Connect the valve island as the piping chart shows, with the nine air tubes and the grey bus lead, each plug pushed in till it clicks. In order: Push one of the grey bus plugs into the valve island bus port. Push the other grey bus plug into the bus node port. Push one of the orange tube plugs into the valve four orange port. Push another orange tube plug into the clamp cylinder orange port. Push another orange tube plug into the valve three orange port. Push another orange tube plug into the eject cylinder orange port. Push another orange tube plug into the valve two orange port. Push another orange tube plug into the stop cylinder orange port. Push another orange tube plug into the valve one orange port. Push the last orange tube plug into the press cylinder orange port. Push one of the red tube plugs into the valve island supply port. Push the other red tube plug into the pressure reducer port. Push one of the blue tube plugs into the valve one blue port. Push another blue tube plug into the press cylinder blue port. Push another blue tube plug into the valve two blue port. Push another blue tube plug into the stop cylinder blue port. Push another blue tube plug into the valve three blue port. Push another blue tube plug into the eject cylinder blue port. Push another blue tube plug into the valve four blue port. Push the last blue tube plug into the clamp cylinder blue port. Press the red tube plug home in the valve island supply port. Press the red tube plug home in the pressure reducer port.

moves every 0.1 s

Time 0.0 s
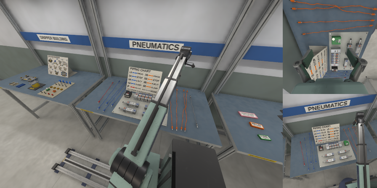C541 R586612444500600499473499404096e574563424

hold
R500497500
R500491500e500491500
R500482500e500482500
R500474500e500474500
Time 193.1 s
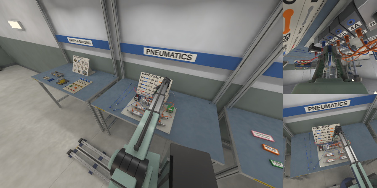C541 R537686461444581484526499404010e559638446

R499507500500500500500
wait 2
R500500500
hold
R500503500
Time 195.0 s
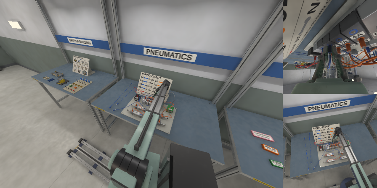C541 R537692461443581484526500404010e559644446

R500510500
hold
R500502500
R500498499
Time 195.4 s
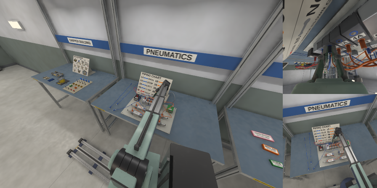C541 R537693461444581485526500403010e559644446

R500497499
hold
hold
R500497499500500500515
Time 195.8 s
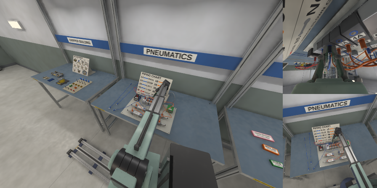C541 R537693460444582485526500404010e559644445

R501497499500500500514
hold
hold
R500501501
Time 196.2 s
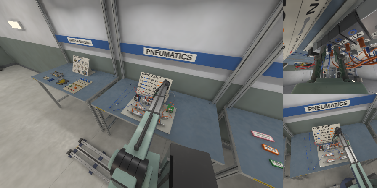C541 R537692460444582485526500404024e559643445

hold
R503494501
R510485504
R519469506500501499500
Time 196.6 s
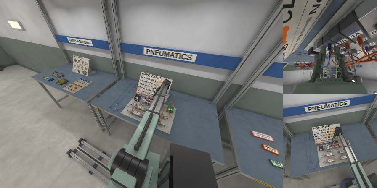C541 R538691461444582484526500404024e560642446

R525454508500503498500
R519446506501509493500
R502447501502517486500
R483455494502525482500
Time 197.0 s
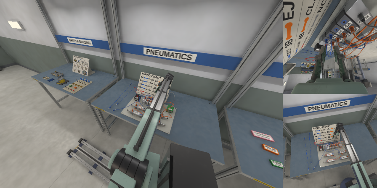C541 R543672463452587492514499401024e562625445

R469466486501530481500
R463477482499532482500
R460486480498533483500
R458492479496534485500
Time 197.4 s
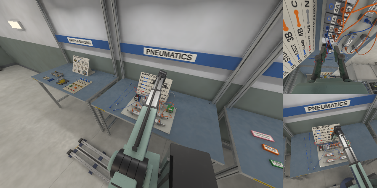C541 R531664457472596506475499403024e542612431

R458496477495534486500
R457499477494534487500
R456502479493534488500
R455504482491535489500
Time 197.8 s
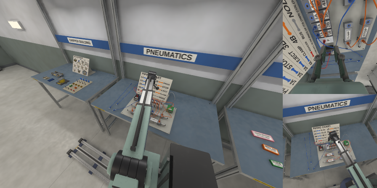C541 R516664449490599506438499421024e519610421

R455506484490535490500
R454508486489535491500
R454510487488534492500
R454512488487534493500
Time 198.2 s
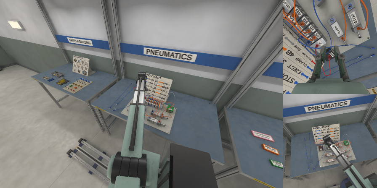C541 R500666444501600495412499453024e499612421

R455514490486534494500
R455515490485534496500
R455516491485534497500
R456517492485535499500
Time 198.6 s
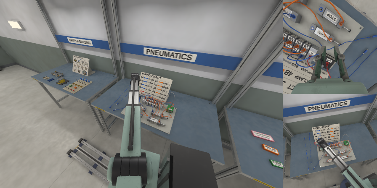C541 R484672440501597477400499492024e485617428

R457518492484535501500
R458519492484534503500
R457519492484534504500
R457519492484533505500
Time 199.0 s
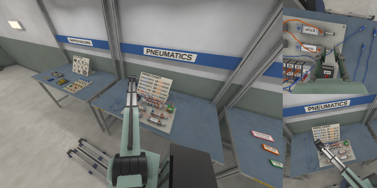C541 R471677438488592463404499528024e479625434

R458519493485533507500
R459519493485533509500
R460520493485533511500
R461521494485533514500
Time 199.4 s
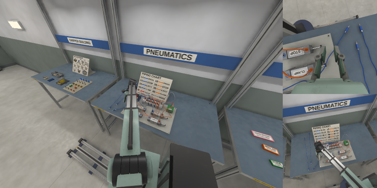C541 R455685435461581456425500566024e478636436

R463522497486532516500
R466521498488530517500
R470519499490528516500
R475516499492523515500
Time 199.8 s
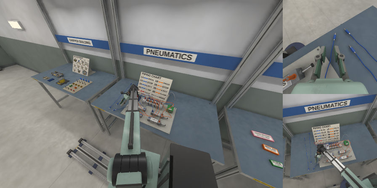C541 R443692434433565464452500588024e482650431

R482512499494518512500
R488508500497512508500
hold
hold
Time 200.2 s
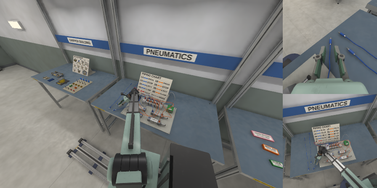C541 R439695434423557471465500594024e483657427

hold
hold
R491507497500501500500
R482515494500502500500
R473521490500503499500
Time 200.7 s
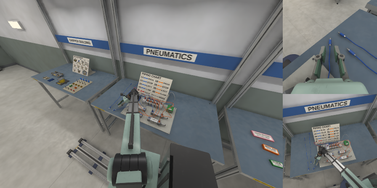C541 R437697433423557472466500594024e482659425

R471523489501504499500
R473523489501504499500
R477522491500503500500
R484519494500502501500
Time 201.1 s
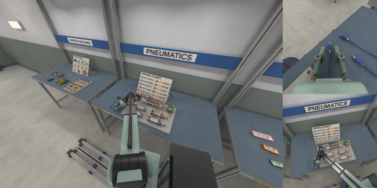C541 R427705430422558476470499595024e474665420

R490515497
R495509499
hold
hold
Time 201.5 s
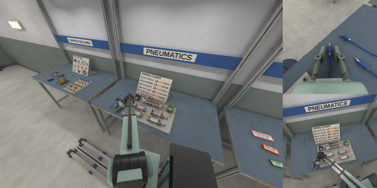C541 R425708429422557476470499596024e472669419

R499503500500500500476
hold
hold
hold
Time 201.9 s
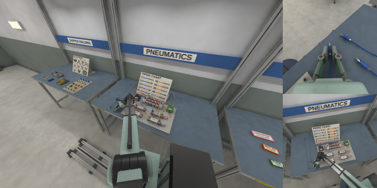C541 R425708429421557476470499595011e472669419

hold
hold
R499501501
R501493502501500497500
R503482502502500495500
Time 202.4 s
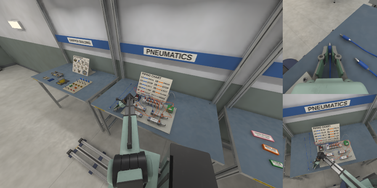C541 R425707429422558476470499596010e472668419

R511466499503500489500
R519454495505500484500
R529446489507500479500
R537443483508500476500
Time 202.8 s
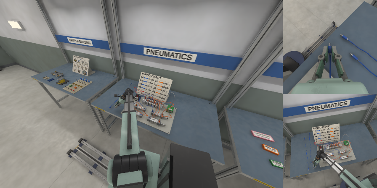C541 R432691427435574481470499595010e472650415

R543443479509499473500
R546446477509499471500
R549448476509499470500
R553451475509499470500
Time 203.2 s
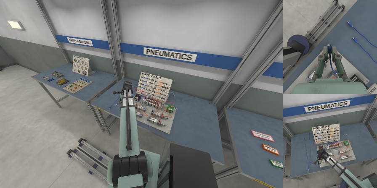C541 R448673419464593490469499595010e472624403

R558457475510499469500
R561465475511499467500
R563477477511499466500
R565488479511499465500
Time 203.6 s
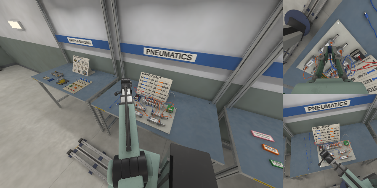C541 R469661411501600502468498595010e472609388

R565504482511499465500
R563520485512499465500
R555539488511499468500
R545552490510499471500
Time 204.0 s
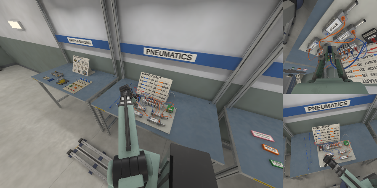C541 R490669406539591515467499594010e472617375

R530557493507499478500
R518554495505499486500
R508543498503499493500
R503532499
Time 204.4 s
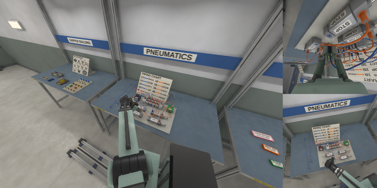C541 R496687404553582521465499594010e471636369

R500518500
hold
hold
hold
hold
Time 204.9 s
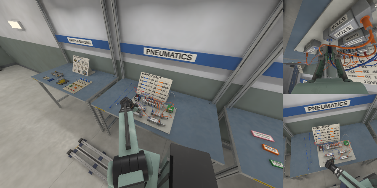C541 R496690404553582521465499594010e471639369

R500505500
R500509500
R500511501
R500509501
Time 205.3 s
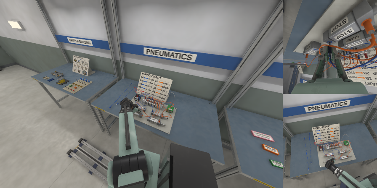C541 R496692404553582521465499594010e470641369

R501508501
R501508500
hold
hold
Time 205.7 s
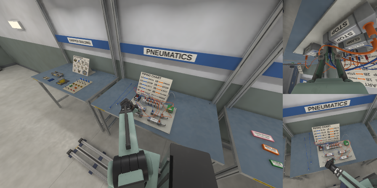C541 R496694404553582521465499594010e471643369

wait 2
R500505500
R500509501
R500512500
R500513501
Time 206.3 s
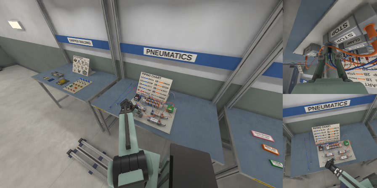C541 R496696405554581521465499594010e470645369

hold
R500508501
R500504501
R500500500
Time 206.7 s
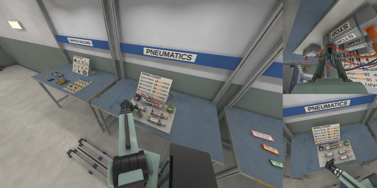C541 R496696405555581522465499594010e470645369

hold
hold
R500500500
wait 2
R500500500499500500515
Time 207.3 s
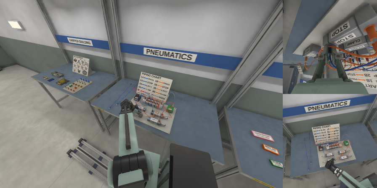C541 R496696404553582521465499594010e470645369

R500500500500500500514
hold
hold
hold
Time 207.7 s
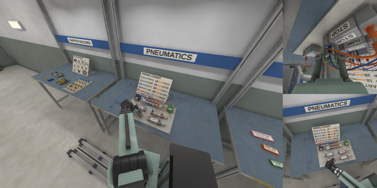C541 R496696404553582521465499594024e470645369

hold
R496494499
R490484497
R481470496499499501500
R474456498499496502500
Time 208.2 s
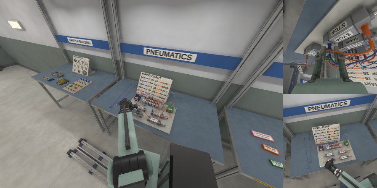C541 R493691403553582521465499594024e468641368

R472451507498488504500
R475454521496478508500
R481462534494471510500
R487468543492467511500
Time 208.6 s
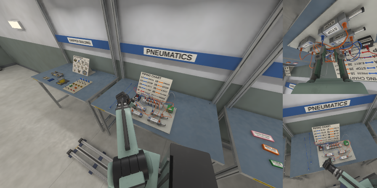C541 R485676409542587527447499585024e467626370

R490474548491465511500
R491478550490465510500
R491482551489465509500
R492486551488465508500
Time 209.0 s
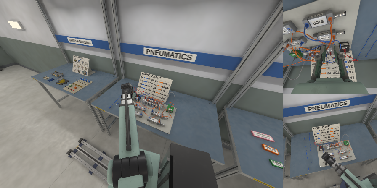C541 R481668423521593529420499560024e473616385

R493489552487465506500
R494492553487465505500
R492494554487465504500
R491496553486465502500
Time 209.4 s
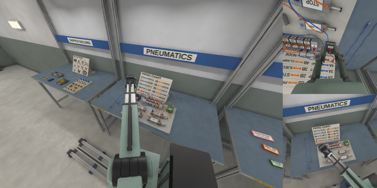C541 R479664443502598517402499518024e479611409

R490497553486465500500
R490498554486465499500
R492499554486465498500
R494500554486465496500
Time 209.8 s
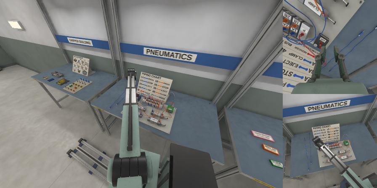C541 R476663460499600503402499481024e477609437

R496501554487465494500
R496502554488466493500
R496504554488466492500
R497506553489466491500
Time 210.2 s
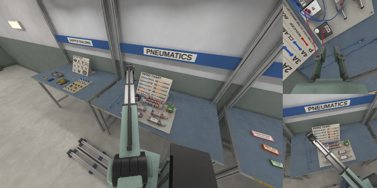C541 R474664481509599486421499439024e471610463

R497507552490465490500
R498508551492465489500
R499509550493465488500
R500511550494465487500
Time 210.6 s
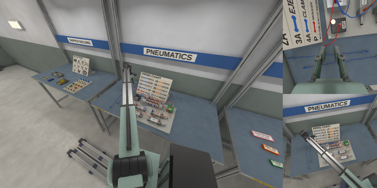C541 R474666499528595484452499412024e460614483

R501515549496465486500
R502518548497465486500
R504520547499465486500
R504522546500465486500
